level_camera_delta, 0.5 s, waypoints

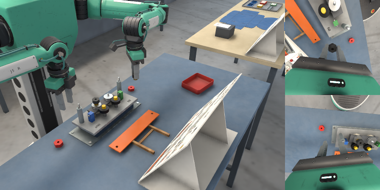R -279 547 732, 1 100 -1, 35 1 94, 36. L -34 548 937, 0 100 0, -29 1 96, 28. Base. Camera 713, 0 57 82, 100 1 0

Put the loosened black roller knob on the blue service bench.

R557496561501617499500 L584594538500556500488 B500500500
